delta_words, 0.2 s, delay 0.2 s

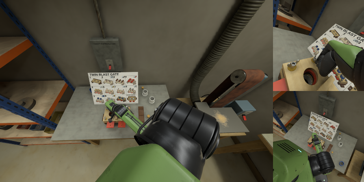R -226 686 359, -29 94 18, -62 -33 71, 0, tips 21 44 80, 18 46 124, 6 43 75, -10 40 66. Base. Head -49 52. Camera 778, 0 78 62, 100 0 0

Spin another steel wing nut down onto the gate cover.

R left 2 up 1 near 2t501501501i500501500m500500500r500500500
